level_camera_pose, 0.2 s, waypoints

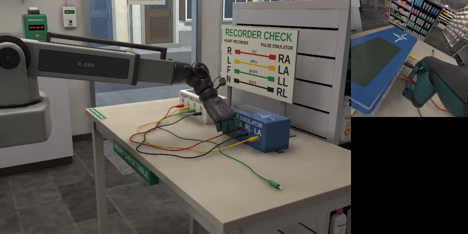R 181 400 1210, 23 97 12, 47 0 -88, 0, tips 18 36 104, 19 59 104, 7 33 77, -8 29 69, -17 31 61. Base. Camera 1270, 0 27 96, 100 0 0
R545600552523597512547500412000t500500500i500500500m500500500r500500500l500500500 B500500500

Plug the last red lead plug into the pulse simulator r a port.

R546600553t500502499i500497498r500500499l501500501
